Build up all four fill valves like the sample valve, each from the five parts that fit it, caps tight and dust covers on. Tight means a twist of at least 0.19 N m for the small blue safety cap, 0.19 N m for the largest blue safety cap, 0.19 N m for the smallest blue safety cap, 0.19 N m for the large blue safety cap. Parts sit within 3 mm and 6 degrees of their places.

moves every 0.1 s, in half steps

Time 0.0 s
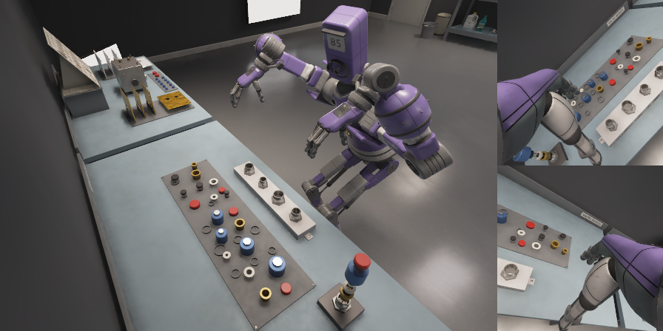C541 R492631501500600500404500470096t515488623i521606624m504606625r487607622e517608579 L549619408500600500595500530096t515512623i521394624m504394625r487393622e620626400

hold
R500496500 L500496500
R502486500e500494498 L500488500e492494499
R502474500e500486496 L502476500e488486499
R500466500e500476496 L502466500e486478499
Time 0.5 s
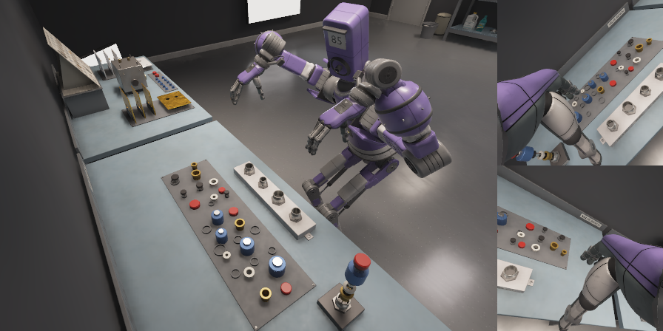C541 R493628501500600500404500470096t515488623i521606624m504606625r487607622e517607579 L550616408500600500595500530096t515512623i521394624m504394625r487393622e619624400

R500456500e502466496 L502454502e486468499
R500446500500500502500e506458497 L500448502e484462501
R500448500e506458497 L500448500500500502500e484462501
R502452500e506460499 L500452500e488462501
R502456500e506460499 L500456500e494460503
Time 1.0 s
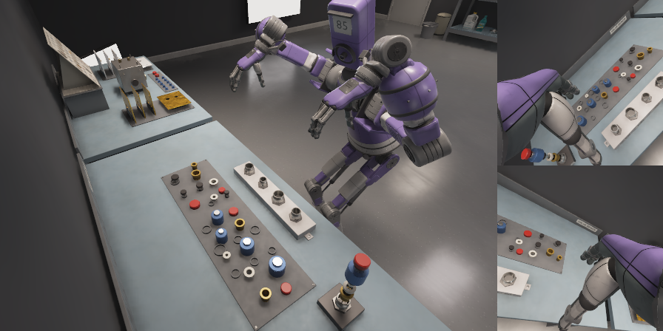C541 R493614501499600500405499470096t515488623i521606624m504606625r487607622e518596578 L550603409499600500595501530096t515512623i521394624m504394625r487393622e615614400

R500456500e506460499 L502456500498500500500e494460503
R500456500e508458501 L502454500e494460503
R502454500e508456501 L500456500e496460502
R502458502e508458503 L500458502e500460502
R500456500498500502500e510456503 L502458500e502458504
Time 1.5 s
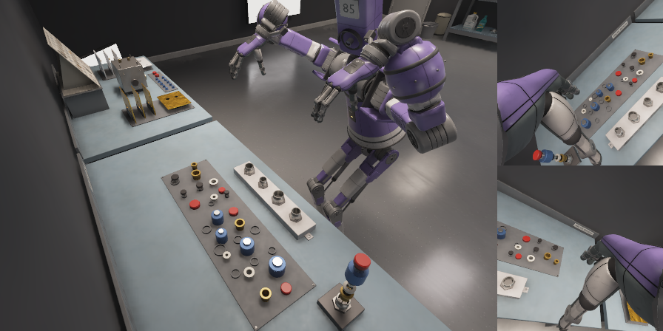C541 R493600501499600500405499470096t515488623i521606624m504606625r487607622e521584578 L550589409499600499595501530096t515512623i521394624m504394625r487393622e614603401

R500458500e510460501 L502460500e500462504
R502462502e508464501 L502464500e498466504
R502458500e512456501 L500458500e502462504
R500460500e514454501 L500458502e507458505
R500462500e514458501 L500460502e505460506
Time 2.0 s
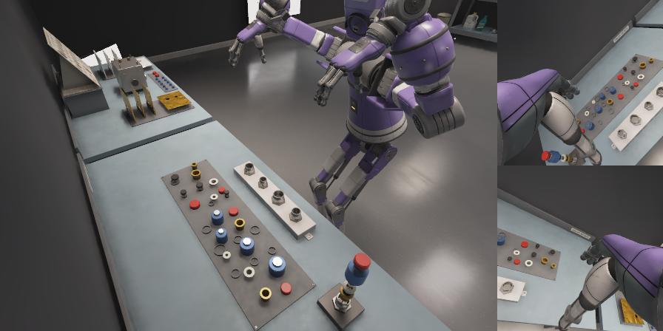C541 R493589501498600499405498470096t515488623i521606624m504606625r487607622e524572578 L551578409499600499595501530096t515512623i521394624m504394625r487393622e614592402

R500466500e514460501 L500466500e505466506
R500466500e518460500 L500466498e505466508
R498470500e520460500 L498470498e509464507
R496478498500500498500e522464500 L496478500e513468509
R494494499e514478497 L494490499500500498500e503482508
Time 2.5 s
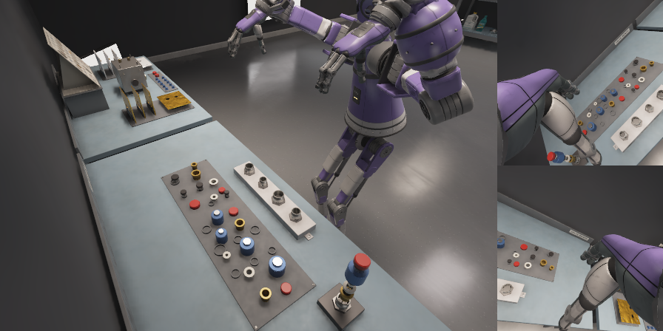C541 R493581501499600500405499470096t515488623i521606624m504606625r487607622e529562578 L550570409499600499595501530096t515512623i521394624m504394625r487393622e616583404

R494504499502500498500 L494500499e494496505
L494508499502500498500
hold
hold
hold
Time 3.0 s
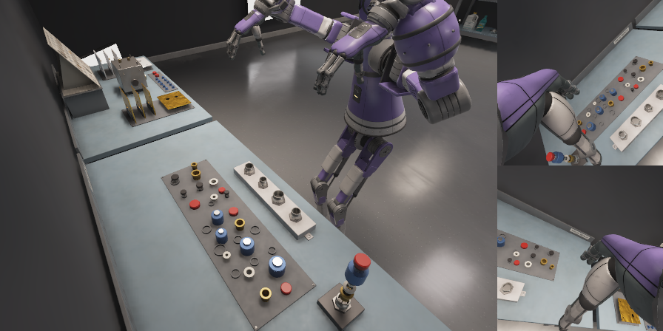C541 R492583501500600500405500470096t515488623i521606624m504606625r487607622e529561578 L549571408500600500595500530096t515512623i521394624m504394625r487393622e615583405

B501500501
R500498500 B506503505
B517509512
B529516521
B539521530
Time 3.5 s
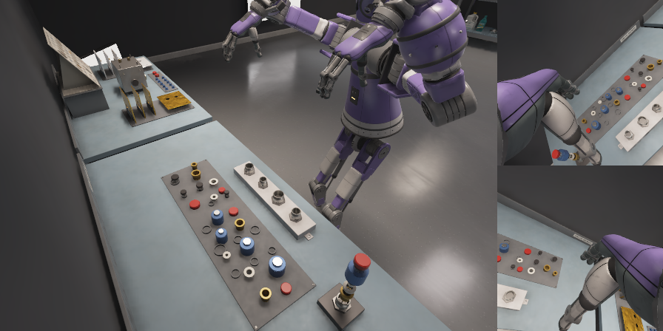C541 R488582489500600500406500466096t515488623i521606624m504606625r487607622e523561569 L549571399500600500594500534096t515512623i521394624m504394625r487393622e614583399

B547526536
R498500496500500500500 B553529540
B555530542
B555530542
B551528539
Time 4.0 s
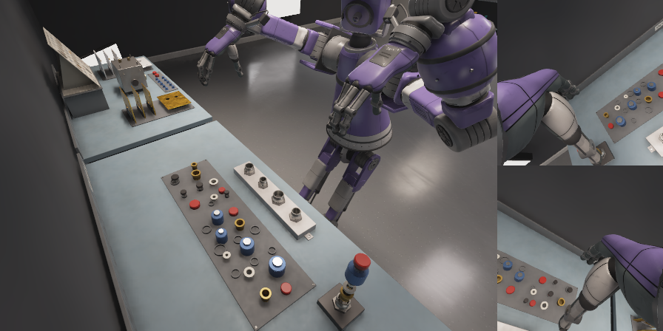C541 R473583443500600500412500452096t515488623i521606624m504606625r487607622e497561531 L546571364500600500588500548096t515512623i521394624m504394625r487393622e612583376

B546526535
B537521529
B528515522
B516508512
hold
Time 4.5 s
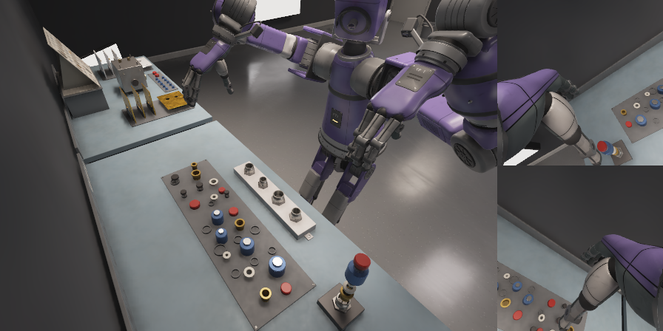C541 R468583418500600501416500445096t515488623i521606624m504606625r487607622e483561503 L548572345500600501584500555096t515512623i521394624m504394625r487393622e613583360

hold
hold
hold
hold
hold
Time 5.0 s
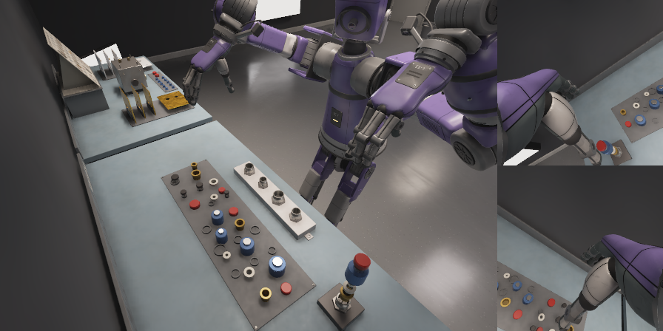C541 R468583419500600500416500445096t515488623i521606624m504606625r487607622e483561504 L548571346500600500584500555096t515512623i521394624m504394625r487393622e613583361

R500500500
hold
hold
hold
hold
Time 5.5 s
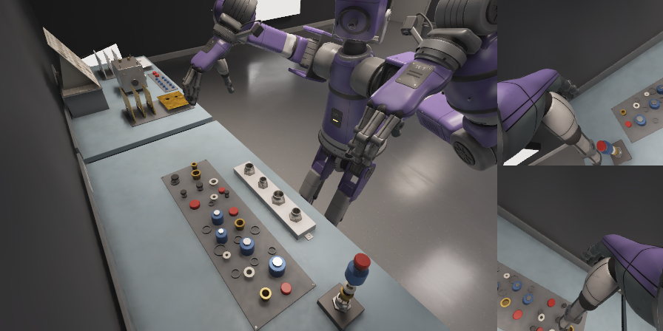C541 R468583419500600500416500445096t515488623i521606624m504606625r487607622e483561503 L549571346500600500584500555096t515512623i521394624m504394625r487393622e613583360

Ri501500500r500495501
Rm501500500r500472499
Ri502500500m502500500r501440477
Rr502443452
Rr506470453
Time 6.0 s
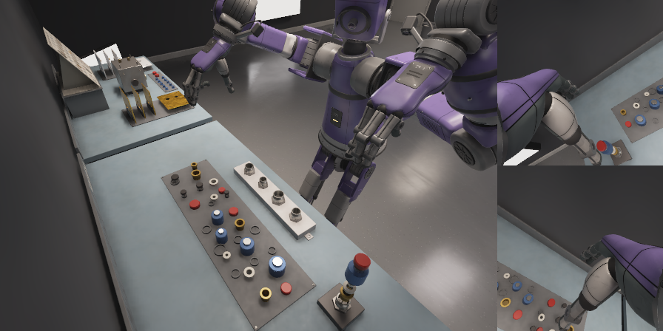C541 R468583419500600500416500445096t515488623i523605624m506606625r490542586e483561503 L549571346500600500584500555096t515512623i521394624m504394625r487393622e613583360

Rr502494470
Rr500500490
Rr500500495
hold
R504504496498500496500
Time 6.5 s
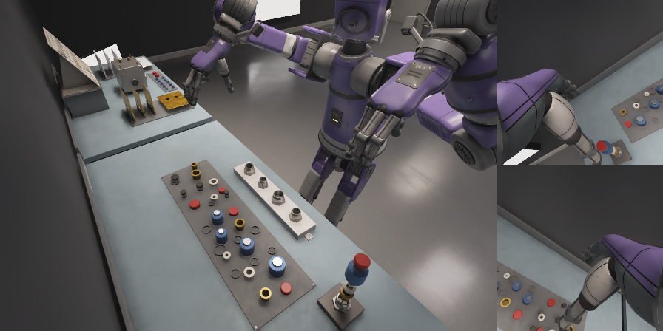C541 R469583419500600500416500445096t515488623i523606624m506606625r490540567e483561503 L549571346500600500584500555096t515512623i521394624m504394625r487393622e613583360

R509510491493500491500
R516518482488498481500e494510505
R526522476483498471500e494512505
R533524469478500462500e493518507
R543524464472504452500e489528509
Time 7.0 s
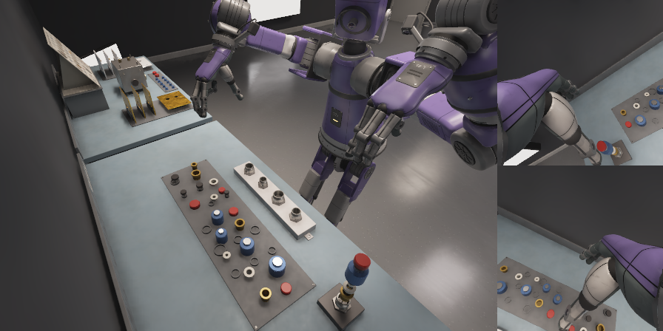C541 R475587413520597488418510444096t515488623i523606624m506606625r490540566e482564504 L549571346500600500584500555096t515512623i521394624m504394625r487393622e613582360

R550526459468506441500e485538509
R554512457466510431500e487538511
R552498457465514421500e487540515
R548482457462520409500e488544519
R533470461463528399500e486552519
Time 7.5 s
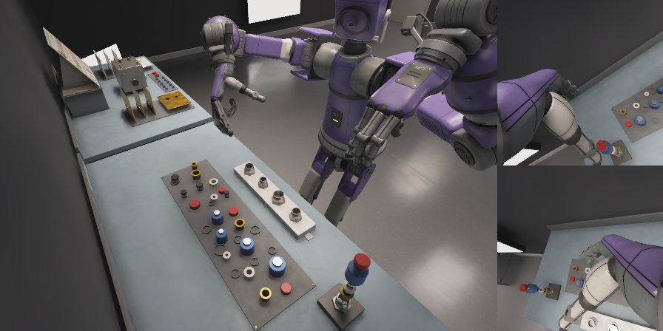C541 R492586399574547453433549444096t515488623i523606624m506606625r490540566e478575507 L549571346500600500584500555096t515512623i521394624m504394625r487393622e613583360

R509450465464534391500e488552523
R479446472467538381500e490556525
R444444479470544372500e492558527
R403456491473548364500e495560529
R364480504477552356500e497562532
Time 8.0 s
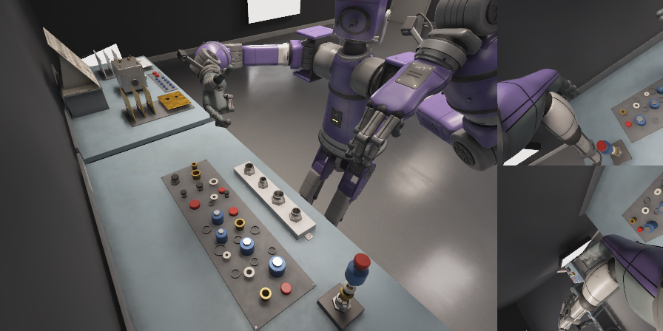C541 R477569392544450425492581441096t515488623i523606624m506606625r490540566e476589513 L549571346500600500584500555096t515512623i521394624m504394625r487393622e613583360

R335512521479556353500e501560534
R315558541480560349500e503560536
R313602561482562351500
R323650580486564351500
R347690600489568352500
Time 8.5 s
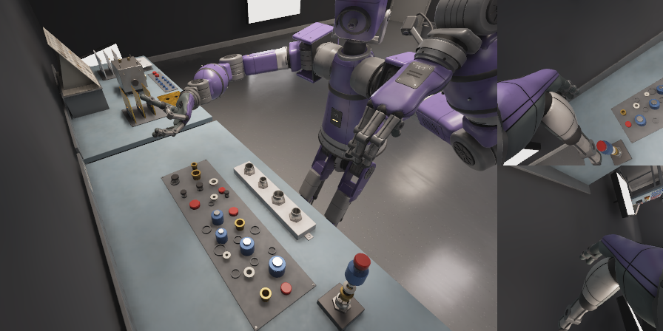C541 R429589405433455441542543420096t515488623i523606624m506606625r490540566e477604523 L549571346500600500584500555096t515512623i521394624m504394625r487393622e613583360

R386716615489570360500
R429720623492570370500
R467692622491568380500
R488644612484564391500e507500532
R498590593477560406500e500480526
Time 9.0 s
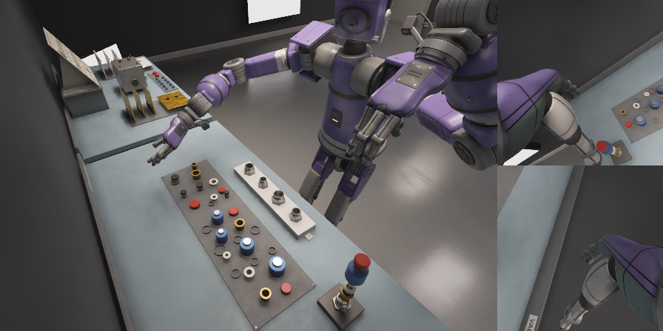C541 R411647441420560497499495400096t515488623i523606624m506606625r490540566e480612533 L549571346500600500584500555096t515512623i521394624m504394625r487393622e613583360

R501550576475556420500e496472522
R508540568475554428500e498474522
R513526555478550436500e498476520
R515518549481546444500e499478516
R516518543483542449500e501484516
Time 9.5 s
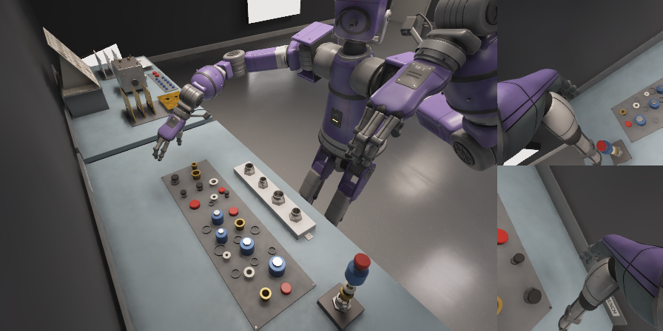C541 R416657458472596506448490415096t515488623i523606624m506606625r490540566e480606538 L549571346500600500584500555096t515512623i521394624m504394625r487393622e613583360

R515506533484538459500e501482514
R514508527489532465500e501488512
R512502519491524473500e501490508
R509502513494516480500e501494506
R505500508495510490500e500496504
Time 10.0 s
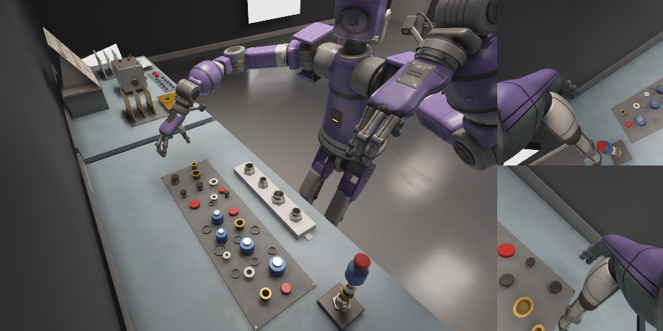C541 R420658463499600500428500430096t515488623i523606624m506606625r490540566e480602541 L549571346500600500584500555096t515512623i521394624m504394625r487393622e613583360

hold
R500498500
hold
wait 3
Li501500500m501500500r500516501
Li502500500r500543492
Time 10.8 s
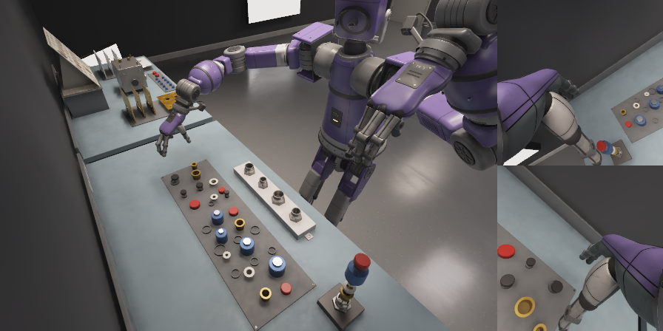C541 R421658463499600500428499431096t515488623i523606624m506606625r490540566e480602542 L549571346500600500584500555096t515512623i521394624m504394625r488398622e613583360

Li502500500m502500500r502561465
Lr503546448
hold
hold
Lr500500494
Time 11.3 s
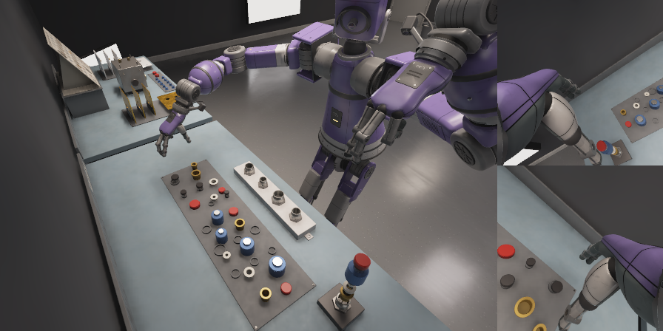C541 R421658463499600500428499431096t515488623i523606624m506606625r490540566e480602542 L549571346500600500584500555096t515512623i523394624m506394625r490461570e613583360

Lr500499496
L494504499
L475518492502504500500
L448542485502508500500e486510497
L420568479504510500500e484516497
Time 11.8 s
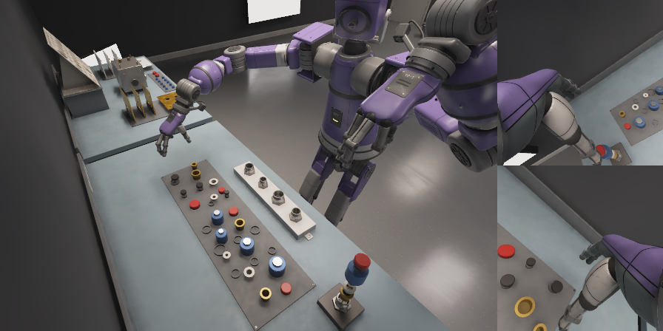C541 R421658463499600500428499431096t515488623i523606624m506606625r490540566e480602542 L543575344500600501585499552096t515512623i523394624m506394625r490460566e611584360

L401596475504512502500e478524498
L389622472504514502500e474532498
L387652470502514502500e472538499
L395676473502514502500e472544501
L414680480500512504500e476544502
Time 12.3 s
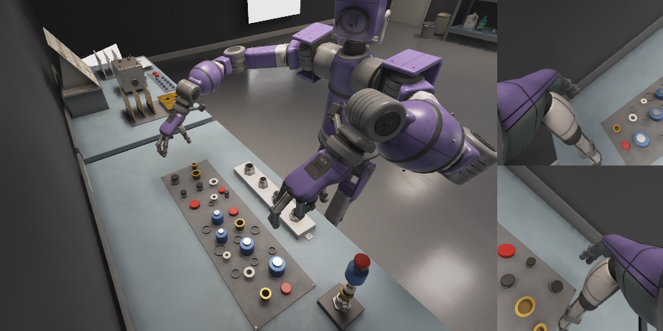C541 R421658463500600500428500431096t515488623i523606624m506606625r490540566e480602542 L518606338501600505590497543096t515512623i523394624m506394625r490460566e603592360

L430688484496510502500e478546504
L451682490494510503500e482546506
L471652495494510503500e489538507
L486624499494508503500e493532507
L494598501494506503500e494526505
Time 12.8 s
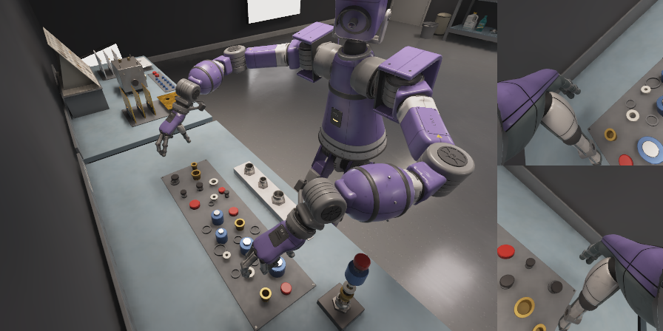C541 R421658463499600500428499431096t515488623i523606624m506606625r490540566e480602542 L503653335501600502594499533096t515512623i523394624m506394625r490460566e598603361

L498556500e498514502
L500522502e500506500
L500504502500500500500
hold
hold
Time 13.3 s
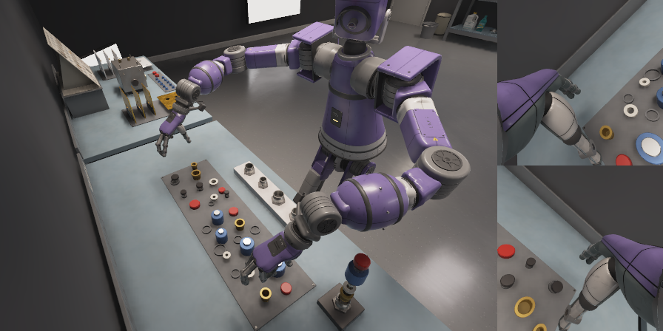C541 R421658463499600500428499431096t515488623i523606624m506606625r490540566e480602542 L503661335500600500595500532096t515512623i523394624m506394625r490460566e598605362

L500504500500496500500t500497501i500506501m500503500
L500510500500492500500t500492501i500511501m500508500
L500512500500490500500t500488501i501514501m500512500
L498510500498488500500t500488500i501512500m500512500
L498514500500484500500t500489500i500511500m500512500
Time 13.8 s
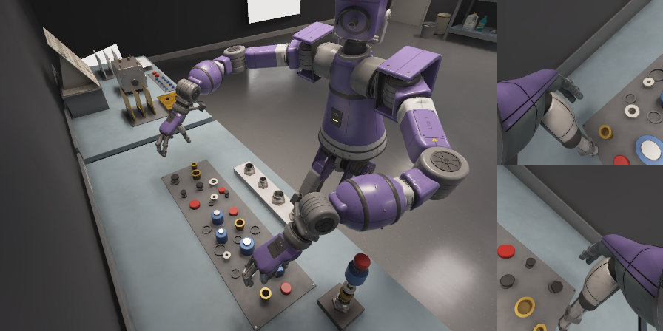C541 R421658463499600500428499431096t515488623i523606624m506606625r490540566e480602542 L503662335500600500593500537081t515502624i524408626m506404625r490460566e598606362

L500520500500480500500t500488500i500511500m500512500
L500528498500476500500t500487500i500505500m500512500
L500532498500472500500t500495500i500505500m500505500
L500534500500470500500t500497500i500504500m500505500
L500534500498468500500t500501500i500501500m500501500
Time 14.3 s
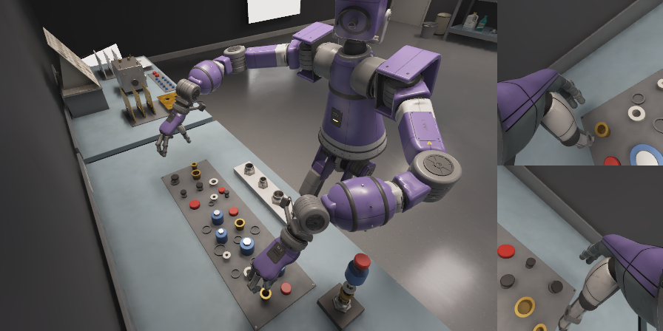C541 R421658463499600500428499431096t515488623i523606624m506606625r490540566e480602542 L503670335500600500581500559051t515487624i524421626m506420625r490460566e596609363

L500534500498468500500t500492499i500503499m500505499r500500499
L500534500500468500500t500499500i500501500m500502500
L498536500500468500500t500495500i500503500m500503500
L498534498500470500500t500501500i500499500m500499500
L500528500500474500500i500499500m500499500r500500501
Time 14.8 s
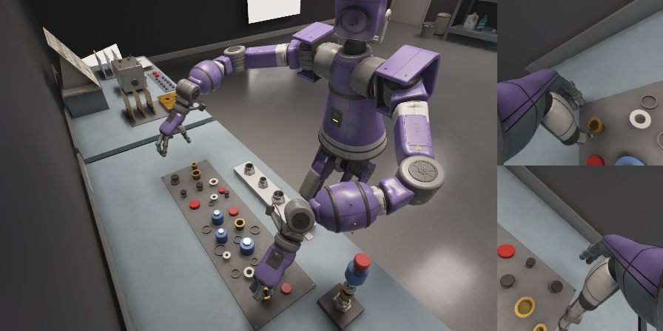C541 R421658463499600500428499431096t515488623i523606624m506606625r490540566e480602542 L503679335500600500560500580043t515482624i524424625m506424625r490460565e591614365

L500524500500478500500i500499500
L500518500500484500500e484504505
L500514500498488498500e486502503
L500510500498490500500
L500512500500490500500
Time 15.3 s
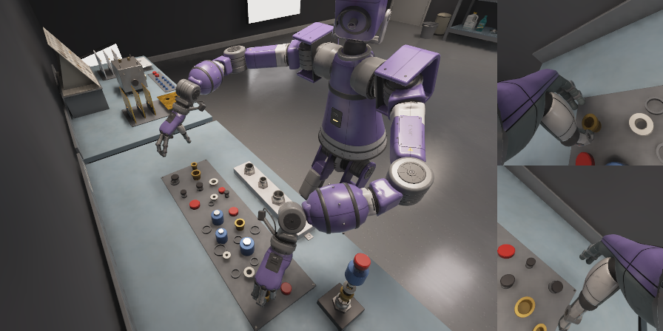C541 R421658463500600500428500431096t515488623i523606624m506606625r490540566e480602542 L503684335500600500547500588046t515484624i524423625m506423625r490460566e588617367

L500504498
hold
hold
hold
L500520500t500495500i500505500m500505500
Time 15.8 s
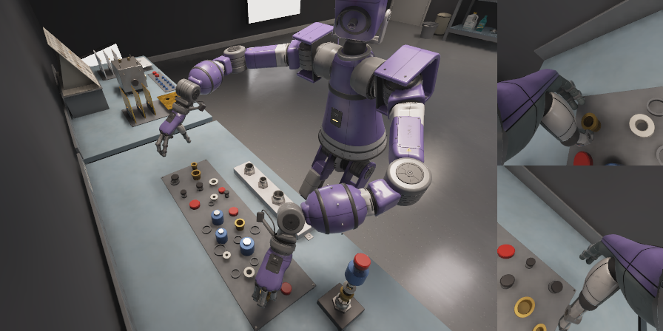C541 R421658463499600500428499431096t515488623i523606624m506606625r490540566e480602542 L503685335500600499545501589045t515483624i524423625m506423625r490460566e587617367

L500536500
L500532502i500505500m500505500
L500516500t500497500i500505500m500505500
L500508500t500497500i500505500m500505500
Lt500497500i500505500m500505500
